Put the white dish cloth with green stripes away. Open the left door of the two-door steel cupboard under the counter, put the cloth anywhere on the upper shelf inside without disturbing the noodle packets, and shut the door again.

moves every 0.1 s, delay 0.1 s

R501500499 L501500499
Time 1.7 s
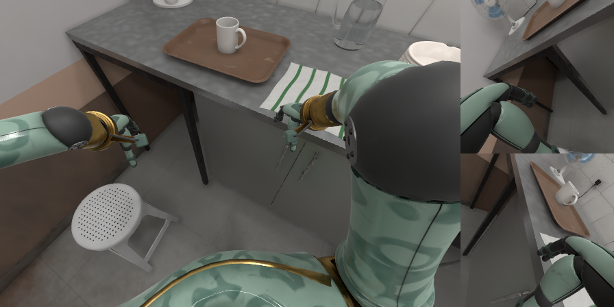C558 R538597328500600500476500597081t513490603i518589604m503590605e529521265 L446593315500600500525500403081t513510603i518411604m503410605e427528246

Re506499502
Re516496501
Re521494501
Rt500502501i500498501m500498500e521496501 L500499498t500498501i500502501m500502500
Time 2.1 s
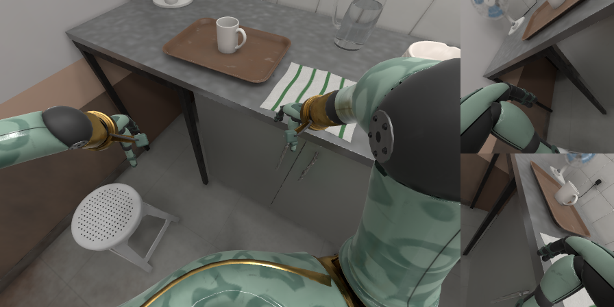C558 R538597328500600500476500597081t513490603i518589604m503590605e535519265 L446593315500600500525500403081t513510603i518411604m503410605e428528246

R500503498499503501500t500510501i500490501m500489500 L493498495t500490501i500510501m500511500
R499507498498507502500t500511501i500489501m500488500 L484496491500500499500t500489501i500511501m500512500
R496511497497512502500t500513500i500488500m500488500 L473494487500500497500t500487500i500512500m500512500
R495514496497515502500t500511500i500490500m500488500e493504508 L464493483500501496500t500489500i500510500m500512500
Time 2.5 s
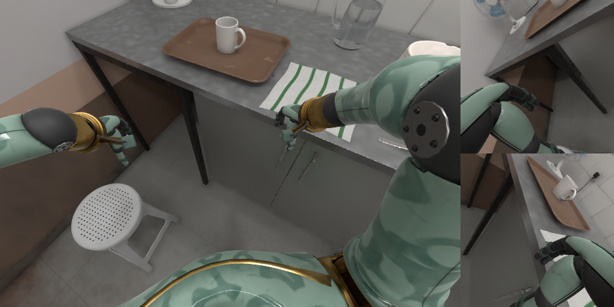C558 R537600327497600497486503599064t513501605i518577606m503578605e536519266 L439591312502600500524499403064t513499605i518423606m504422605e421530240

R495513495498517502500t500512500i500489500m500488500e496503507 L459492482500501496500t500488500i500511500m500512500
R495513495499518502500t500508500i500489500m500488500e500502507 L458492482500500497500t500487500i500511500m500512500
R498514493499518501500t500505500i500496500m500495500e527500511 L458492482500500497500t500496500i500505500m500504500e473531477
R500513494501517501500t500504500i500496500m500496500e540502515 L459491483500501497500t501488498i500506499m500504499e473539481
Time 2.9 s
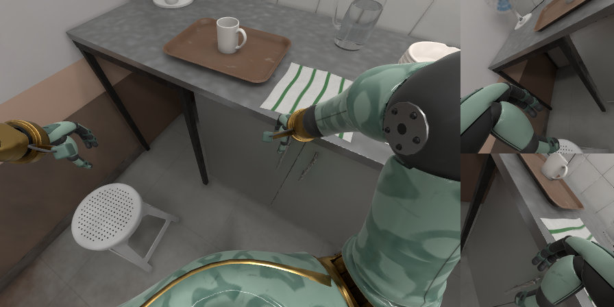C558 R535606326494600495512505599040t513512605i518565606m503565605e541520269 L422588305509600500523498403039t513486605i518435606m504435605e410541228

R501511496504517502500 L459491483500501497500t500497500i500504500m500504500e479539485
R502511497505518503500t500500499i500499500m500499500 L458492482500500497500t500497500i500504500e485535489
R502512497505518503500t500506499i500495499m500497499 L459493482500500497500t500492499i500507499m500504500e490529493
R502512497506517503500t500501500i500499500m500499500 L462494482500500498500t499500500i500501500m500501500e495518495
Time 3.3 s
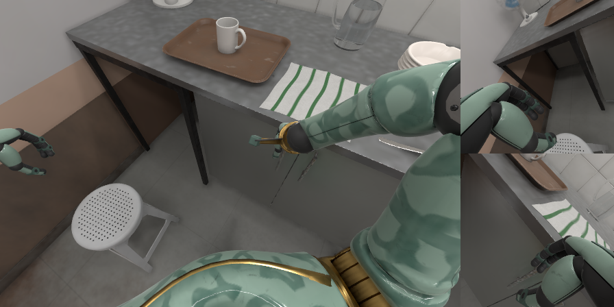C558 R535610325491600502535501594037t513514604i518564606m503563605e548521273 L405585299514599501522498402031t513482604i518439605m504439605e403554223

R503512498506517503500t500504500i500496500m500498500 L470495485500500499500t500501500e498509497
R505513498506517503500t500500501i500501500m500501500 L480495490500499499500e499505501
R506513498507516504500i500501500m500501500 L491496495500499500500
R506512499508516504500t500499500
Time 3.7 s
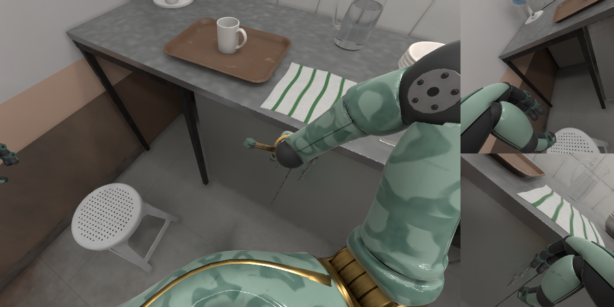C558 R536615325488598516560494580033t513517605i518561605m504562605e548526282 L394583294517599501522498402029t513481604i518440605m504440605e402561221

R507512499508516504500 L501499499
R508513500508516504500
R508513501508516504500
R508513502508515504500
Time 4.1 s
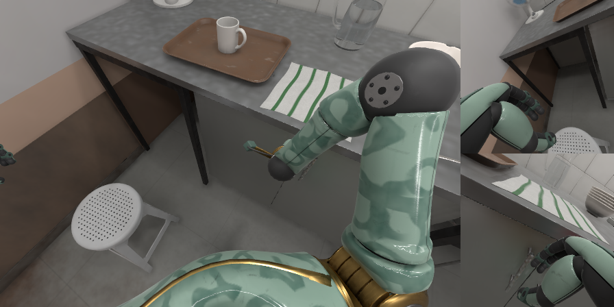C558 R539621325488594531578489562034t513516604i518562605m503563605e544533289 L393583293517599501522498402030t513481604i518440605m504440605e401560221

R509514503509515504500
R510513504509515504500
R510513504509515504500
R510514505509516505500
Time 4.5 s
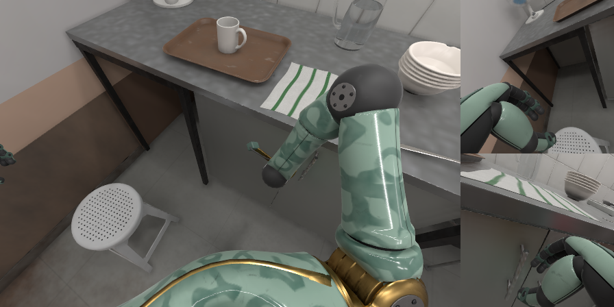C558 R542626328491589544589488544034t513516604i518562605m503563605e542539294 L393583293517599501522498403030t513481604i518440605m504440605e401560221

R510514506508516505500
R510514506508515505500
R510515507508515505500
R510516509507515505500
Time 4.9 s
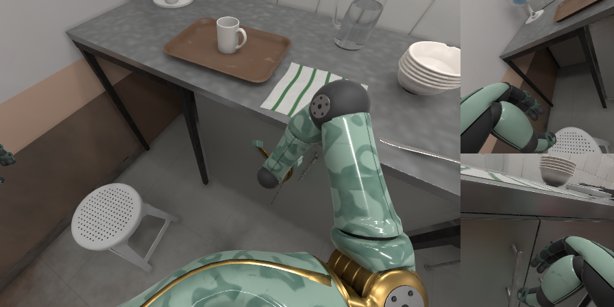C558 R547633332497581558598491517034t513516604i518562605m503563605e541550300 L393583293516599501522498403030t513481604i518440605m504440605e401561220

R507515512506513505500
R504514514504511505500
R502513513502510504500
R502511513501509504500
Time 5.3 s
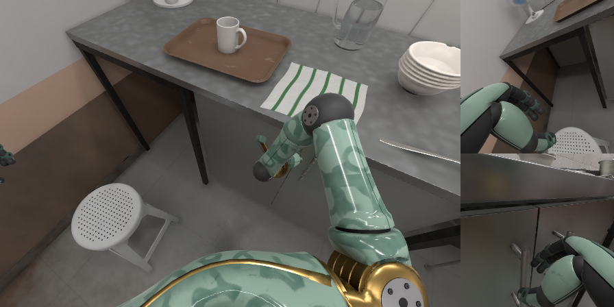C558 R549639338503578563600497498034t513516604i518562605m503563605e541558302 L393583293516599501522498403030t513481604i518440605m504440605e401561220

R502510511501508504500
R501509509501506504500
R501505505
R501501501500501501500
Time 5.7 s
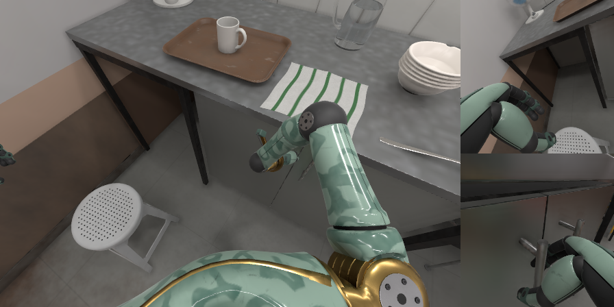C558 R549643342505577563599503489034t513516604i518562605m503563605e542561303 L393583293517599501522498403030t513481604i518440605m504440605e401561220

R501500499
hold
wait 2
R502500499 L503500498
hold
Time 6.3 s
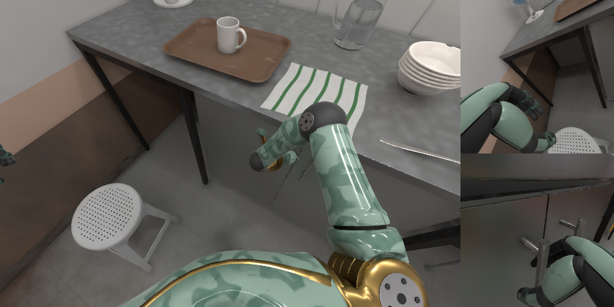C558 R549643342505577563599503489034t513516604i518562605m503563605e542561303 L393583293517599501522497403030t513481604i518440605m504440605e401561220

R502500499 L503499498
hold
hold
R501502500t500502500i500497500m500498500
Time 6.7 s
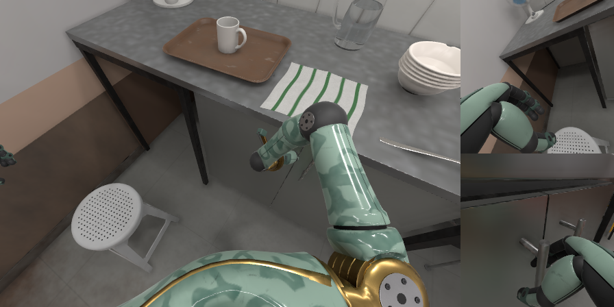C558 R549643342505577563599503489034t513516604i518562605m503563605e542561303 L394582293517599501522497403030t513481604i518440605m504440605e401561220

R501503501t500505500i500495500m500495500
R501504501i500495500
R501504501t500504500i500495500m500495500
Rt500504500i500495500m500495500
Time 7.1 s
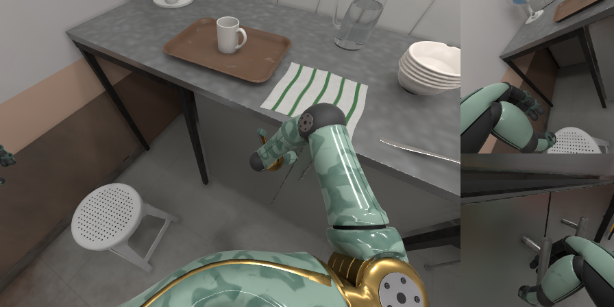C558 R549644343505577563599503489025t513520604i518558605m504558605e542563304 L394582293517599501522497403030t513481604i518440605m504440605e401561220

Ri500495500m500495500
Rt500504500i500495500m500495500
Rt500504500i500494500m500495500
Rt500504500i500494500m500495500
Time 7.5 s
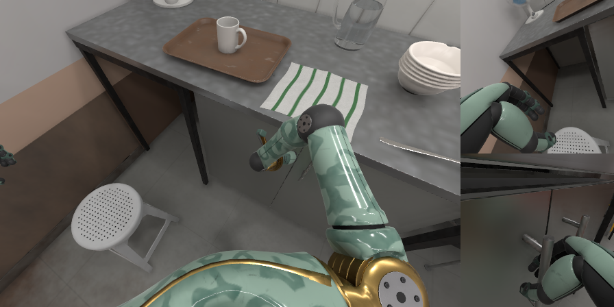C558 R549644343505577563599503489017t513523604i518552605m504553605e542563304 L394582293517599501522497403030t513481604i518440605m504440605e401561220

Rt500504500i500494500m500495500
Rt500504500i500494500m500495500
Rt500504500i500494500m500495500
Rt500504500m500495500
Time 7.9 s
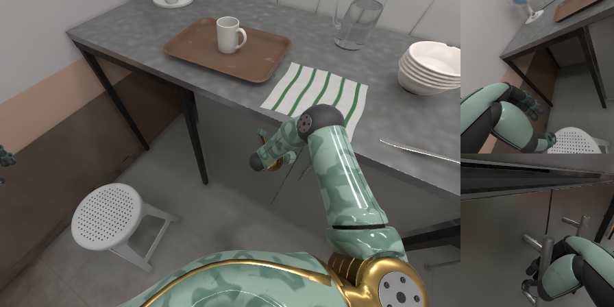C558 R549644343505577563599503489005t513529604i518545606m504547606e542563304 L394582293517599501522498403030t513481604i518440605m504440605e401561220

Rt499504500m500499500
Rt499505500
Rt500505500
Rt500502499i500498499m500499499
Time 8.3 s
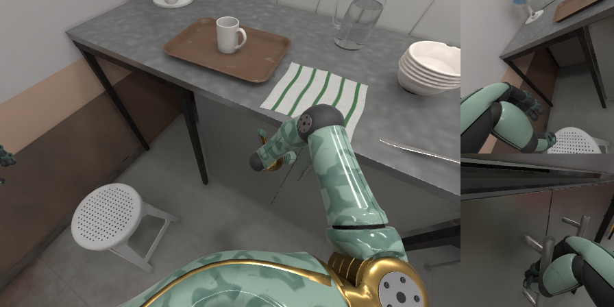C558 R549644343505577563599503489000t512532605i518541605m504545606e542563303 L394582293516599501522498403030t513481604i518440605m504440605e401561220

Rt501504498i500495498m500497499
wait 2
R499500498m500498500
R497500495500501500500t501505499i499497499
R493500490500503500500
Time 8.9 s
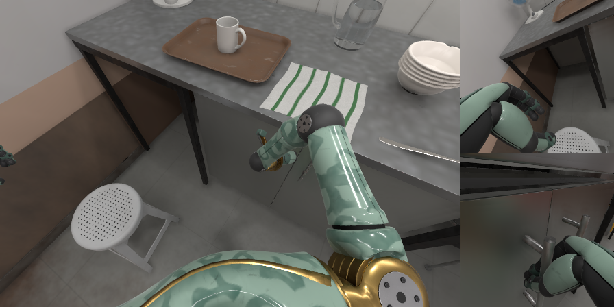C558 R549644343505577563599503488000t512533604i518539605m503542605e541563303 L394582293516599501522497403030t513481604i518440605m504440605e401561220

R489500486500504501500m500499499
R485500481499505501500
R482500477499506501500
R478500474500507502500
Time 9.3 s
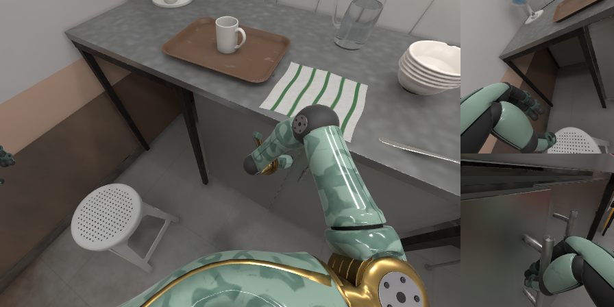C558 R544644337508578562598504482000t512534604i518541605m503544606e537563302 L393582292516599501522497403030t513481604i518440605m504440605e400561219

R476500473500508502500
R476500476500507501500t501503499
R478501479500506500500i500498499
R482501483499505500500t501503499i500499500
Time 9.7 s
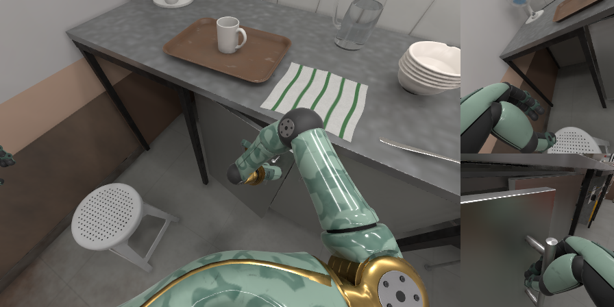C558 R534644327513578562596506472000t512533604i518540605m503542605e531565302 L394583293517599501522498403030t513481604i518440605m504440605e402561220

R485501485499503501500 L503499500
R487500487500502501500i500497499
R489500489500502500500i500499500
R491500492500502500500
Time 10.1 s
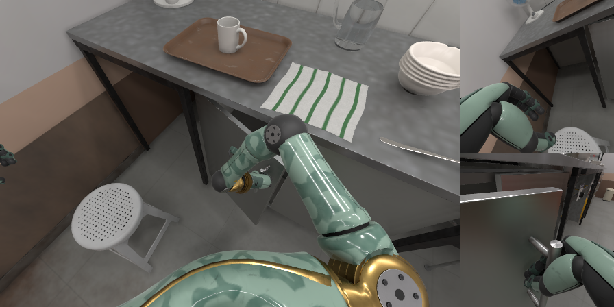C558 R527644321516578561594506467000t512533604i518540605m503542605e526566300 L394582293516599501522497402030t513481604i518440605m504440605e402561220

R493500494
R496500496500501501500
R500500498 L502500499
R502500499500500500500
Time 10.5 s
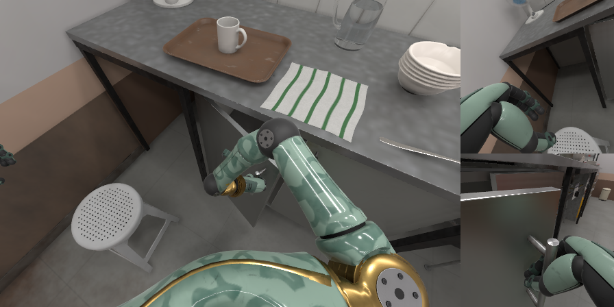C558 R525644319517578560594506465000t512533604i518541605m503542605e525567300 L394582293517599501522498403030t513481604i518440605m504440605e402561220

hold
Ri499497499
Rt500498500i500503501m500505501
Rt500489500i501514502m500514501
